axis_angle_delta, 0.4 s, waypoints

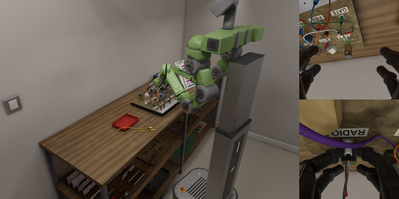R 727 -217 65, 56 10 -82, -18 98 0, 5, tips 18 -11 146, 18 10 146, -18 21 146, -18 -18 146. L 500 120 224, 57 -9 -82, 16 99 0, 99, tips 19 58 147, 18 -58 147, -18 -59 147, -18 58 147. Base. Camera -562 1172 921, 65 -61 -47, -69 -73 0

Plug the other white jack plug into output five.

right position: 0.0 -0.1 1.5; rotation: 0.01 -0.07 -1.00 0.5; gripper: 0.0; thumb: 0.0 2.3 -1.3; index: 0.0 -3.3 -2.1; middle: 0.0 0.0 0.0; ring: 0.0 0.0 0.0
left position: 0.0 0.0 0.0; rotation: -0.32 -0.94 0.05 0.1; gripper: 10.0; thumb: 0.0 0.0 -0.1; index: 0.0 0.0 0.0; middle: 0.0 0.0 0.0; ring: 0.0 -0.1 0.0
base: 0.0 0.0 0.0
